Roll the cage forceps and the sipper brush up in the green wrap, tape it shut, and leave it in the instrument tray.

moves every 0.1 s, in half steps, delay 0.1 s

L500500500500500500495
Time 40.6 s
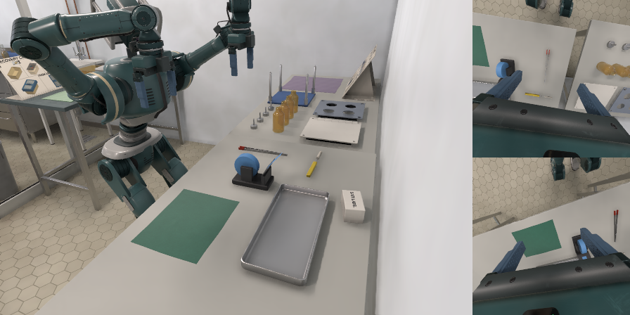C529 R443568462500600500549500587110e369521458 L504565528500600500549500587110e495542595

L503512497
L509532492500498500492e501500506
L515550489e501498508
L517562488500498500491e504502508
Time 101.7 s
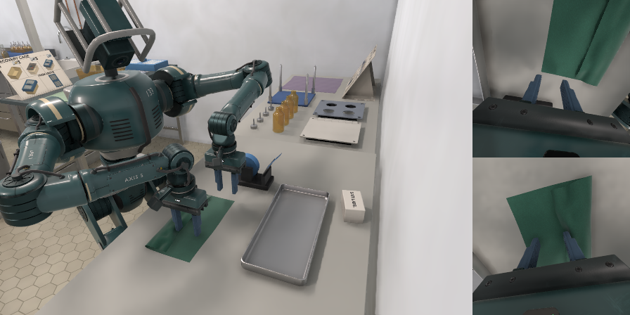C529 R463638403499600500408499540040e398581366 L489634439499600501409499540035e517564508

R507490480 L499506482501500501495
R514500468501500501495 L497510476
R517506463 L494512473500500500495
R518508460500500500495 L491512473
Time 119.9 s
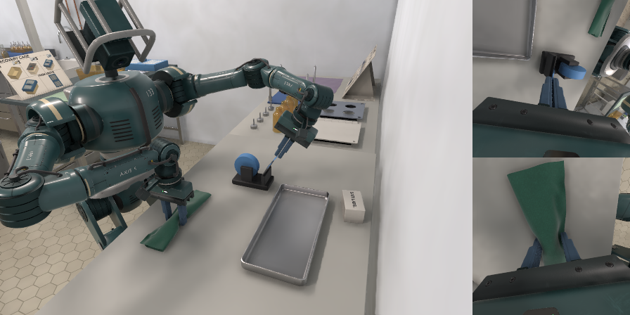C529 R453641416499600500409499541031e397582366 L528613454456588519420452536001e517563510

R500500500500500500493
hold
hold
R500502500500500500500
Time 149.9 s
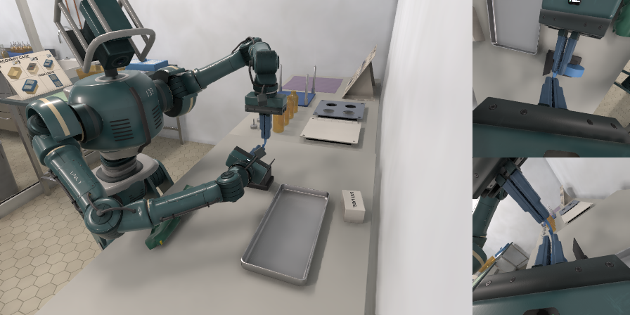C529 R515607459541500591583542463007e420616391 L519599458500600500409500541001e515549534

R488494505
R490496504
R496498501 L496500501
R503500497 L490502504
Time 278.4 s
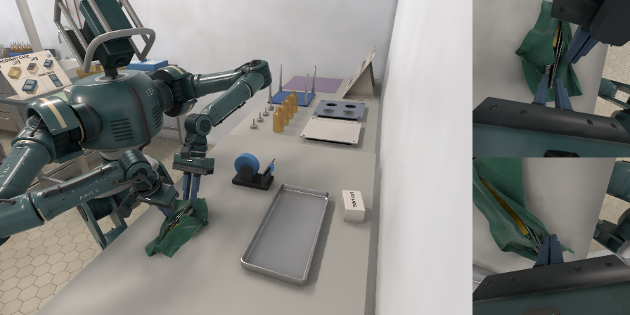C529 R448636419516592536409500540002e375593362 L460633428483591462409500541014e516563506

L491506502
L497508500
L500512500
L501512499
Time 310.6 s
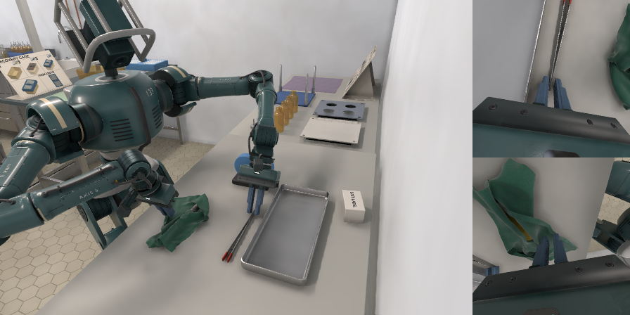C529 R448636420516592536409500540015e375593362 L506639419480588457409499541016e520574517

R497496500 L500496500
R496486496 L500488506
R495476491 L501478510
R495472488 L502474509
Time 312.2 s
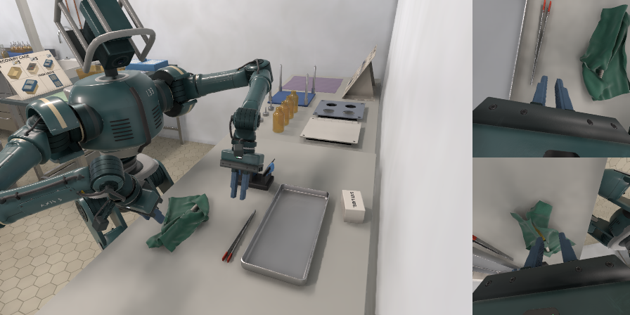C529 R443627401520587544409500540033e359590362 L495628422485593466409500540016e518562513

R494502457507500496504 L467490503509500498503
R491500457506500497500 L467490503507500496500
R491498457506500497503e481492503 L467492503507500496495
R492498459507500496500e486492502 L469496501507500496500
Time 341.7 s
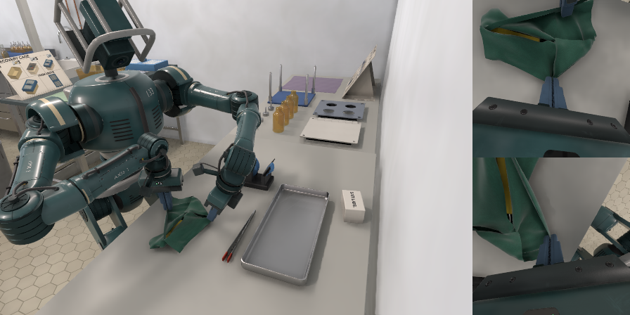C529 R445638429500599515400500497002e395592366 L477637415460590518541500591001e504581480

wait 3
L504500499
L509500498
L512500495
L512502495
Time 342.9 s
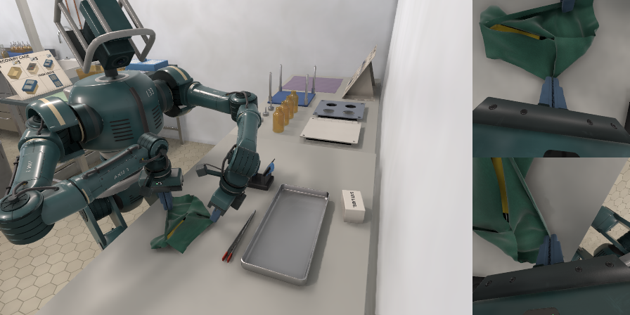C529 R445638429500599515400500497002e395592366 L479638414460590518541500591001e504581479

hold
L506500497
L509500495
L512500495
L512498495
hold
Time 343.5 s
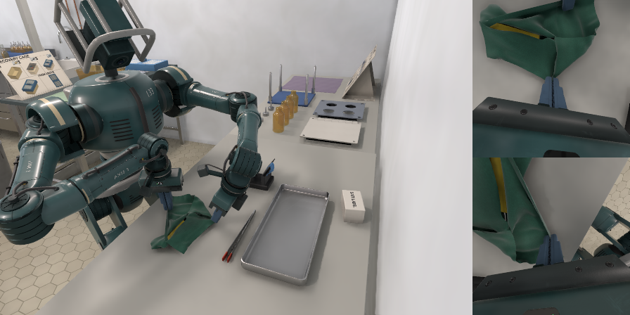C529 R445638429500599515400500497002e395592366 L481638413460590518540500591001e503581478

hold
L500500500
hold
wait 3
L504500499
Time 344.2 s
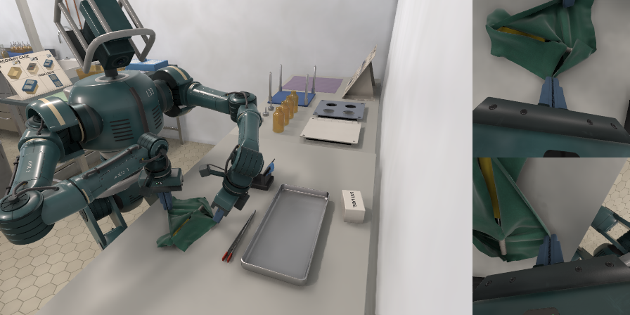C529 R445638429500599515400500497002e395592366 L481637413460590518541500591001e503581478

L510500496
L512500495
L510500493
hold
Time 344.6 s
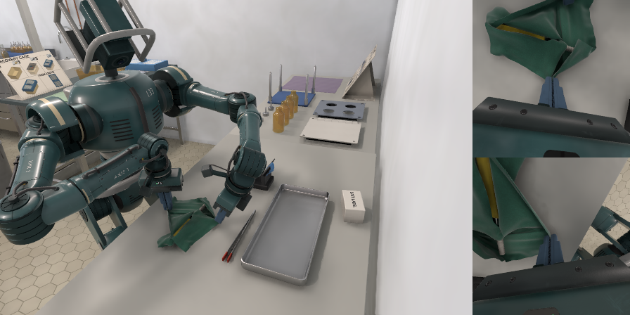C529 R445638429500599515400500497002e395592366 L483637412460590518541500591001e502581477

hold
hold
hold
hold
hold
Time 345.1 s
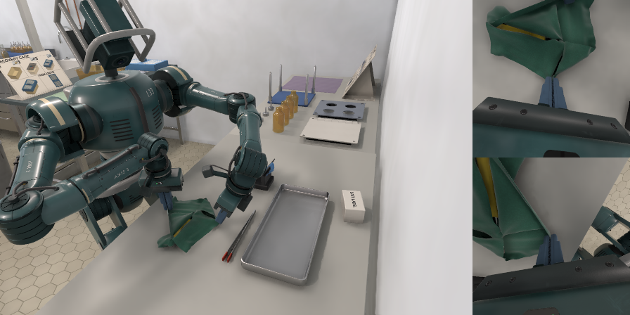C529 R445638429500599515400500497002e395592366 L483638412460590518541500591001e502581477

hold
hold
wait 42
R500502500 L503502500501500501500
R500504500 L500502500503500506500
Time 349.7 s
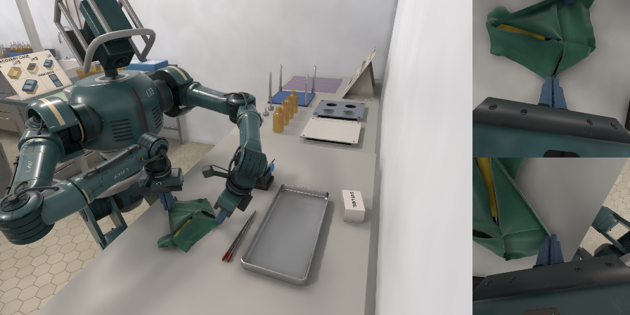C529 R445638429500599515400501497002e395592366 L483638412460590518541500591001e502582477

R500504500 L500504500504500507500
R501504499 L500504500504500510500
R501504499 L497504500504500510500
R503506500 L497504500504500510500
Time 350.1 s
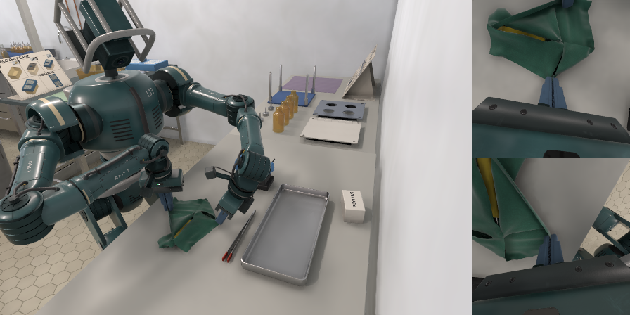C529 R446639428500599515400500497002e395592366 L483638412453586521541500591001e501584475

R503506500 L497504500505500509500
R503504497500500500514 L499504501504500507500
R503502497500500500508 L500502500503500506500
R501500499 L500500500
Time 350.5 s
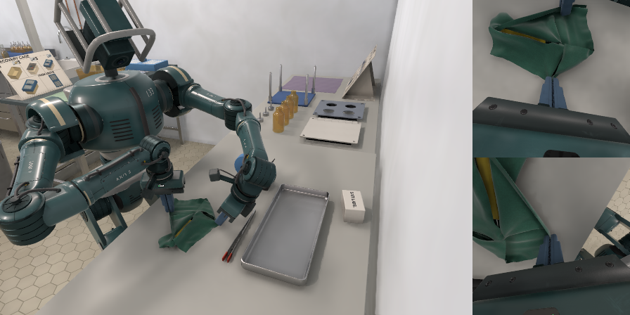C529 R446640428500599515400500497011e395593366 L483639412449583523541500591001e499586473

L499500499500500500500
R499500499500500500497
hold
R500500500500500500512
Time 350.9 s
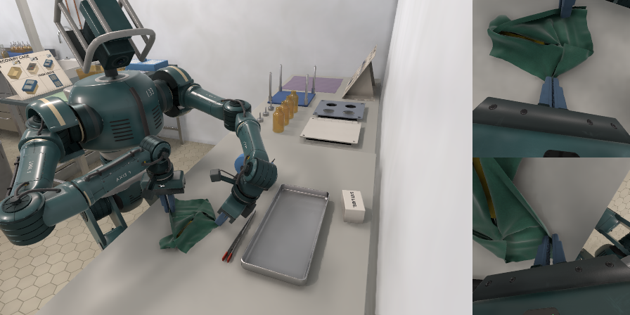C529 R446640428500599515400500497006e395593366 L482639412449583523541500591001e498586473

hold
hold
hold
R500498500
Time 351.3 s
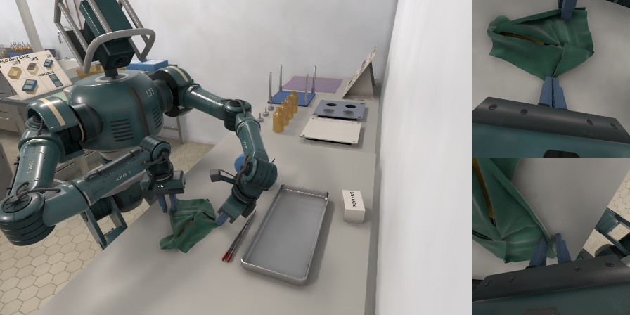C529 R446640428500599515400500497018e395593366 L482639412449583523541500591001e498586473

R499490499
R499480499500500500503
R500476497
R500476497
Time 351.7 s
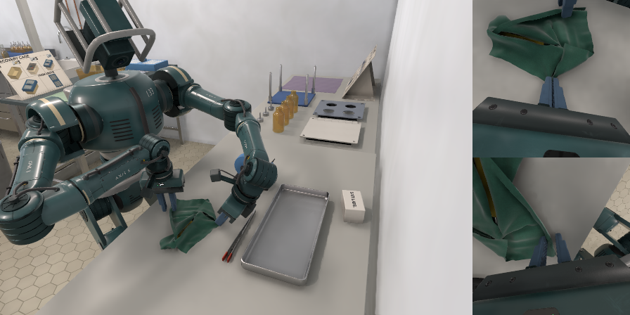C529 R446637428500599515400500497021e395591366 L482639412449583523541500591001e498586473

R499476496
R502478496
R510486493503506500500
R516494491506512500500
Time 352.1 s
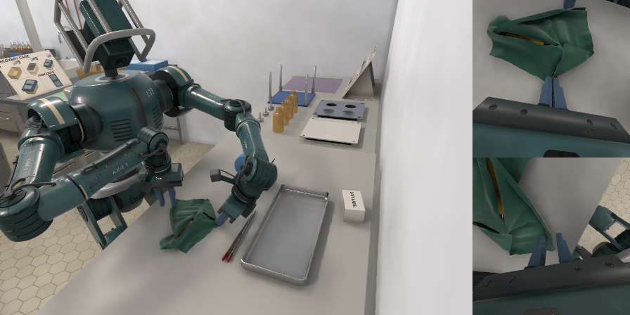C529 R446633427500599515400500497021e395589365 L482639412449583523541500591001e498586473

R520498490507516499504
R522498488507516499500
R523496490507516499497
R523496490507516499500
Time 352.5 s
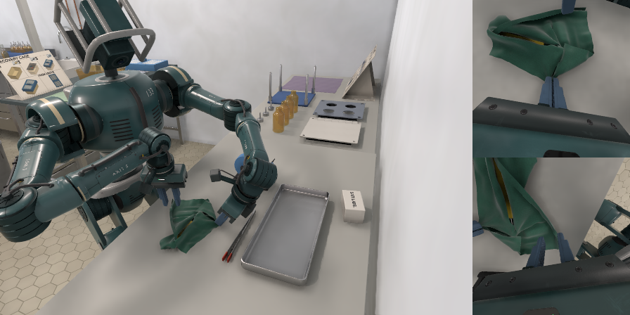C529 R451632425502598520400500508025e394590365 L482639412449583523541500591001e498586473

R520496490506516497500
R520498490506516497500
R520498490507514499500
R522498488507514499500e494496497
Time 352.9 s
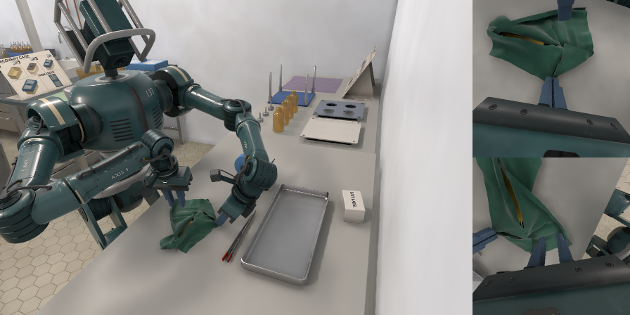C529 R455632423506597524402501519022e393591365 L482639412449583523541500591001e498586473

R522498488507516499500
R522496491506516497500
R522498491506516497500
R523498490507516499500
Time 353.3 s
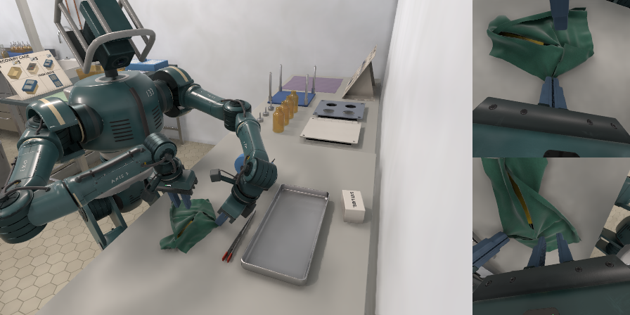C529 R460631420510595528405501532022e392590365 L482639412449583523541500591001e498586473

R522498491507516499500
R520498492506514497500
R513500494504508499500
hold
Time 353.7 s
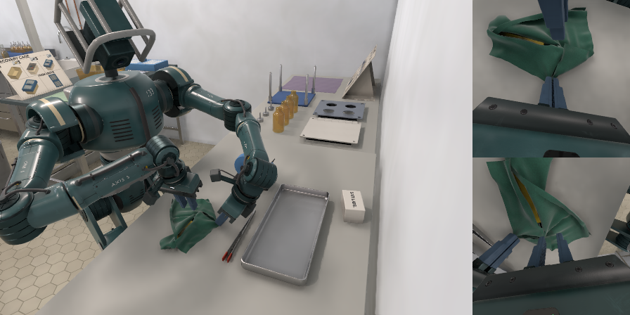C529 R464631419514594531408500540022e392591365 L482639412449583523541500591001e499586473

hold
hold
hold
hold
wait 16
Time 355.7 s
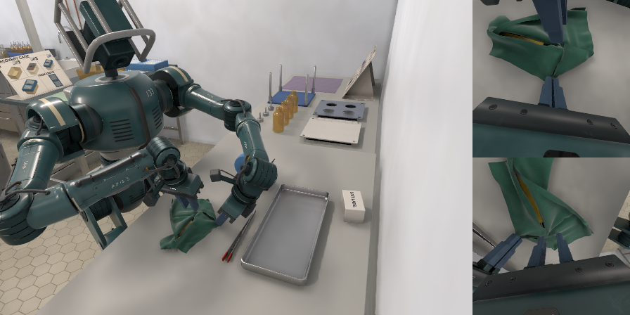C529 R464631419513594532408499540022e392591365 L482639412449583523541500591001e498586473

hold
hold
hold
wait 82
R494496487504500496505
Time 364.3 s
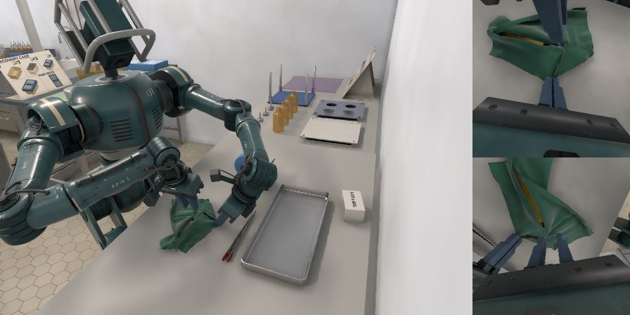C529 R464631419513594532408499540022e392591365 L482639412449583523541500591001e498586473

R489492473509500495503
R483490464513502494500
R485490465514500495500 L500500500500500500514
R486492467514500495500 L501500501500500500506
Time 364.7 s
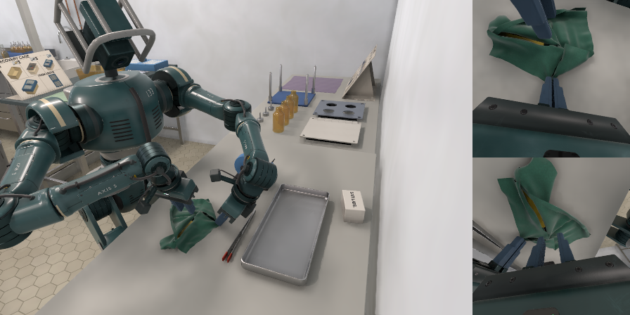C529 R461629411518590540408500540025e383592363 L482639412449583523541500591009e499586473

R487492468512500495503 L500500500500500500508
R487492468512500495500 L500500500
R485492468512500495500
R486492467513500494500 L500492500
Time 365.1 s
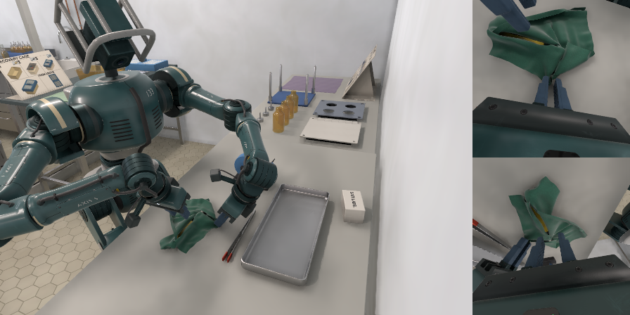C529 R458627405521585548409500541028e375593362 L483639412449583523541500591012e499586473

R486492467512500495504 L500486500
R488496465509500498500 L503482500
R488500465 L503484500
R488506465 L503482500
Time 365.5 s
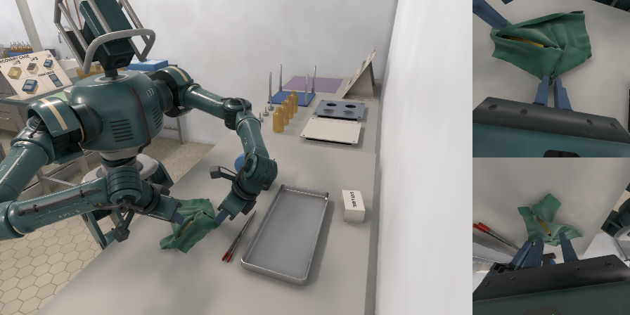C529 R456626398523582552409500541032e370594362 L483636412449583523541500591012e499584473

R487506468 L500484500
R487506468 L496492501499500493500
R486506467500500500504e482492501 L491500502496500487503
R485506468 L489502502495500483500
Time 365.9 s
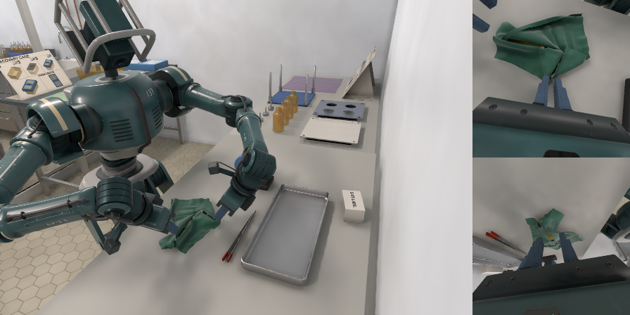C529 R453628392523582552409500540036e366593362 L482634412452585522541499591015e500582475

R486506470 L489502502494502481495
R487506468 L490502504494502481500
R489504467500500500503 L490500504495500483500
R487504468 L490500504495500483500
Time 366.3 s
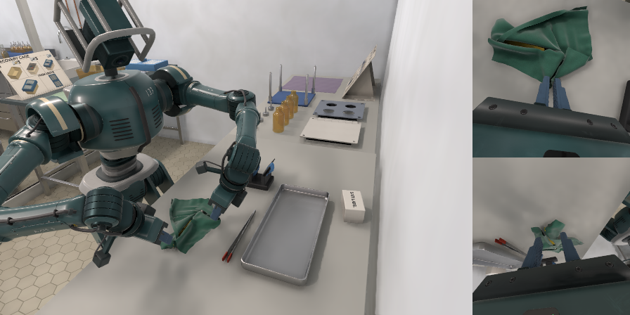C529 R450629384523582552408500540039e363593362 L480635413466592518541497591009e503579478

R486506467 L489500502495500483500
R486506467 L489502502495500483500
R489506470 L490500504495500483500
R494504481 L490502504495502483500
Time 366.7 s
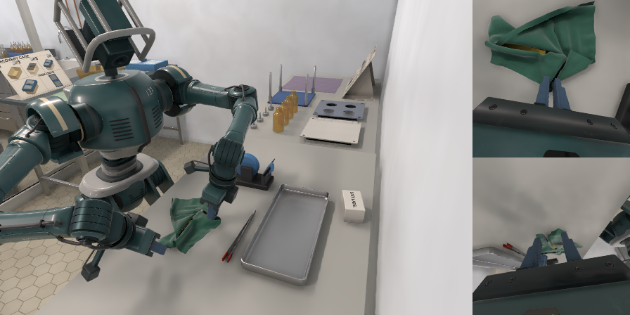C529 R448630378523582552408500540039e361593363 L477635414476596515541495591009e504575479

R499500493500500500504 L491502502494502481503
L491500502494500481503
R500500500 L490500504495500483503
R500500500497500500497 L489500502495500483503
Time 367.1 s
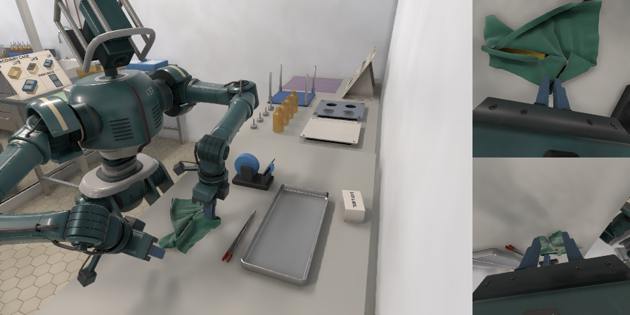C529 R447630377523582552408500540043e361593363 L476635414489599512541494591009e504572479

L489500502495502483503
R500500500500500500500 L489500502495502483503e492476497
Re499496499 L489502502495500483496
L491502502496500490500
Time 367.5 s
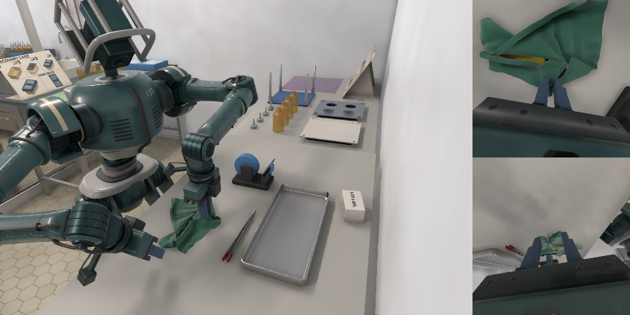C529 R447630377523582552408500540040e361593363 L473636415502600508540492591007e502568478

hold
L503500500500500500500
hold
hold
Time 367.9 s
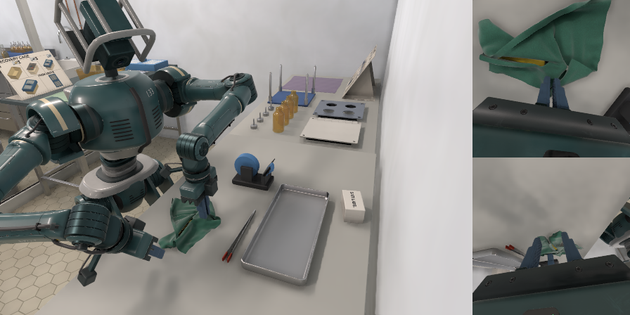C529 R447630377523582552408500540040e361592362 L473635415503600508540492591007e502567478

L500506500
L501510501
L501514501
L501516501
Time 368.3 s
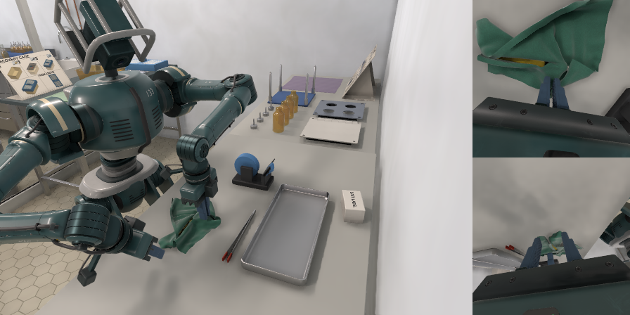C529 R447630377523582552408500540040e361592362 L473637415503600508540492591007e502568478

L501518501
L501518501500500500497
L503514500
L503512500500500500507
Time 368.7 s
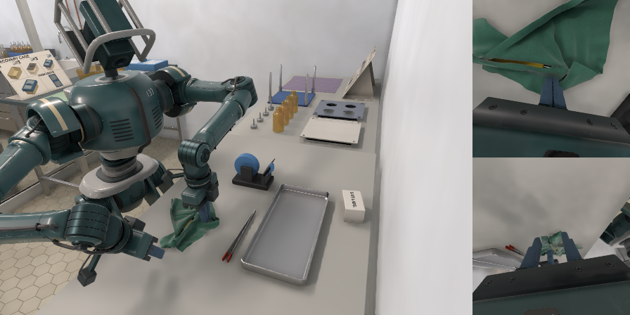C529 R447630377523582552408500540040e361592362 L474641415503600508540492591000e503570478

hold
L500504500
hold
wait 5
L501504504506500497509
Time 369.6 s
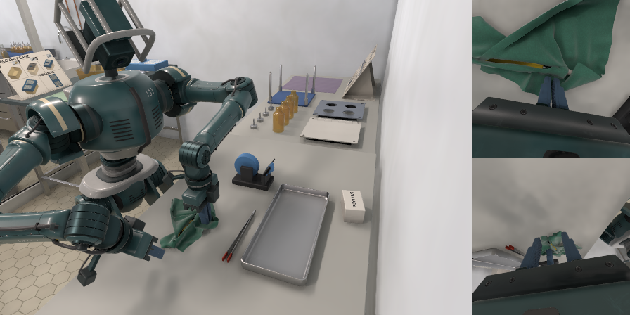C529 R447630378523582552408500540040e361592362 L474641415503600507540492591005e503570478

L502504509510500496518
L504504510506500497500
L505506509497500500513
L505506512494500503500
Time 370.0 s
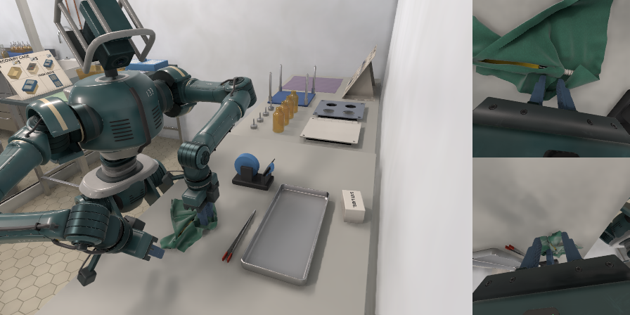C529 R447630377523582552408500540040e361592362 L474641417505599511540488591027e503569478

L504506510494500503509
L504506510497500503500
L504506510499500501509
L505504514499500501500
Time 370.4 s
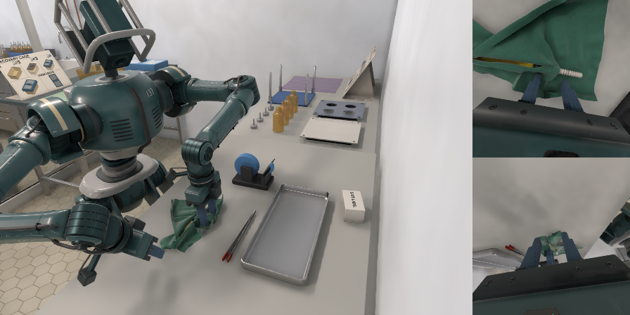C529 R447630378523582552408500540040e361592362 L475641419503600506540493591049e505569482

L505504512499500501509
L505504512
L505504509500500500509
L505504512500500500500
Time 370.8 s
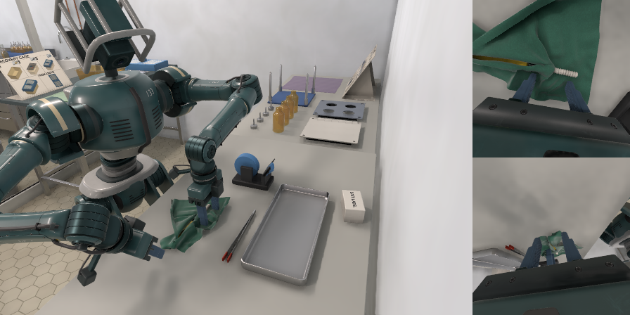C529 R447630377523582552408500540040e361592362 L476641421502600505540495591062e507569485

L505506512500500500510
L505504512500500500500
L505504512500500500510
L505504512
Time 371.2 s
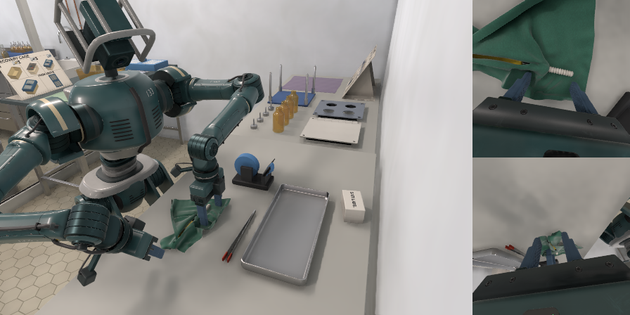C529 R447630377523582552408500540040e361592362 L477641423501600503540497591081e509569487

L505504512501500499509
L505504512
L504504510
hold
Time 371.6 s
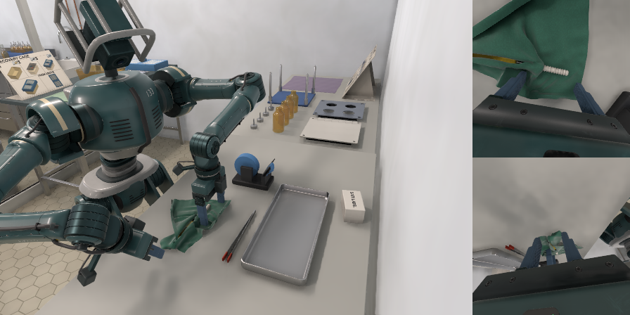C529 R447630377523582552408500540040e361592362 L478641425502600503540497591094e510569489

L501504504
hold
hold
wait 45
L500494503501500501497
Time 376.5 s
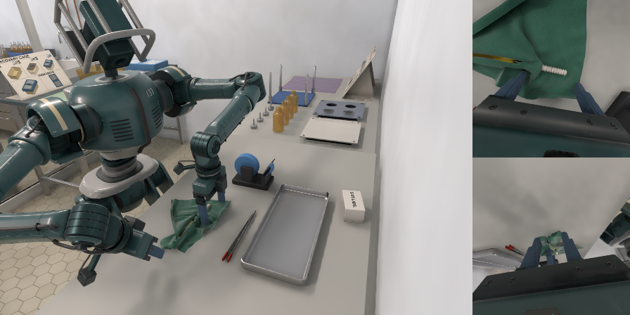C529 R447630377523582552408500540040e361592362 L478641425502600503540497591094e510569489

L501486504501500501504
L500478503
L500476500501500499497
L499476499
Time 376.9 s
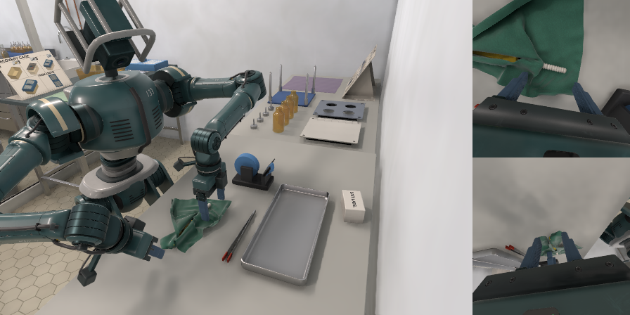C529 R447630377523582552408500540040e361592362 L478637426501600503540496591085e510567490

L499478499500498500495
L497486500499490501500
L499496501497478503496
L497500503498472504500
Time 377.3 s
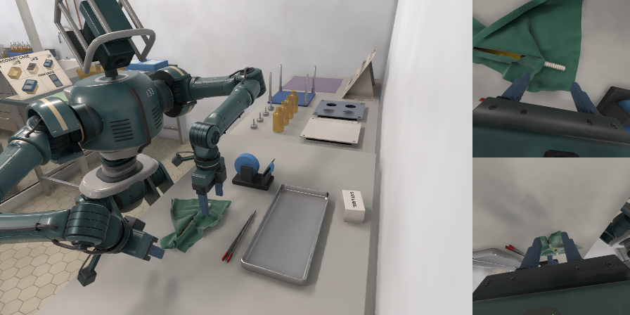C529 R447630377523582552408500540040e361592362 L478634425500600503533498594076e510566491

L497502503498470504496
L496500501498470504500
L496500501497472503495
L496498501496472504500
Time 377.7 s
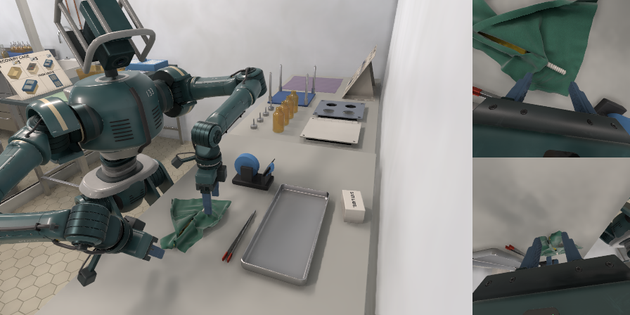C529 R447630377523582552408500540040e361592362 L477634426497600501513499599067e511566492

L496498501497472506496
L496498501498470504500
R500500500500500500503 L496500501498470504496
R500502506496500501500 L496500501498472504500e502492509
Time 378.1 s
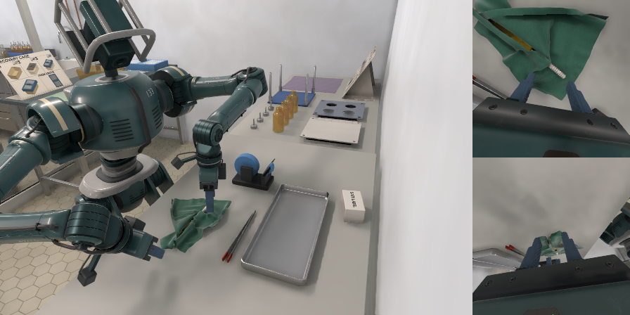C529 R447630377523582552408500540043e361592362 L476634426494600498492501600059e512566494

R501504513491500502495 L497500503498472504495
R502504514490500504500 L497498503497472503500
R503504516491500505494 L497500503498470504496
R505504514491500505500 L497500500497472506500
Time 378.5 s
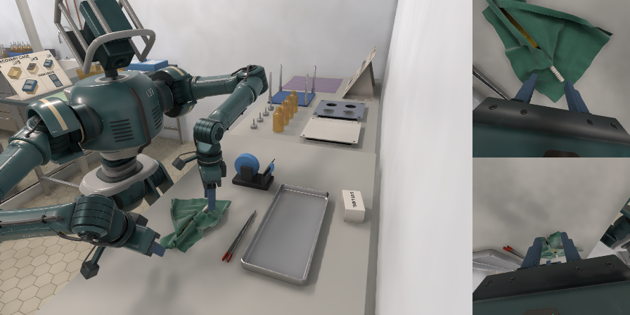C529 R448631380521586547408500540036e362592362 L476634426492600495471502596050e513565496

R503504516490500504500 L497500500498472504496
R503502516490500504500 L496498501497472503500
R503502516490500504500 L497498503497470503495
R502504514490500504500 L499498501498470504500
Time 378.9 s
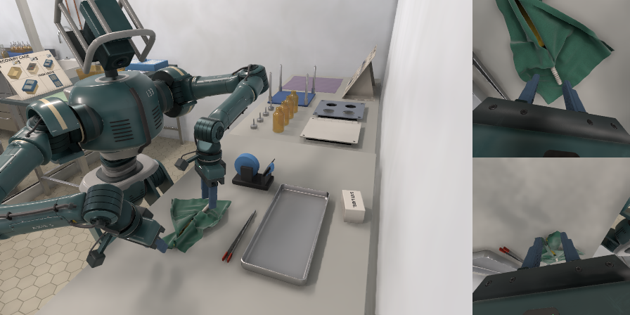C529 R448631383518590541409500540036e364591362 L475633426491599491452503588041e513565497

R502504514491500505496 L499498501498472504496
R502504514491500505500 L497498500497472506500
R503502516490500504500 L497498500497472506496
R503502516490500504500 L499500501498472504500
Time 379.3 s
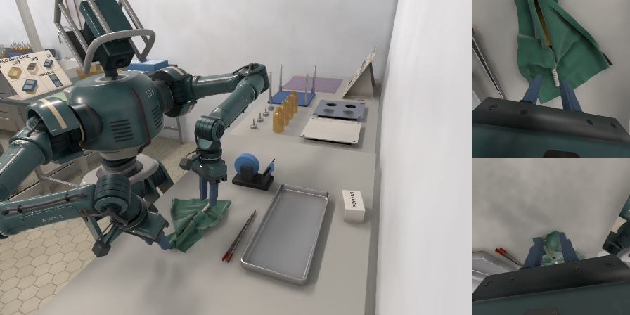C529 R449632386515593534409500540032e366591362 L475633426489599488435502576033e514565499

R502502514490500504500 L497500503497472503495
R502504514491500505500 L499500501497470503500
R502504514491500505497 L499498501498470504496
R501504513490500504507 L497498500498472504500
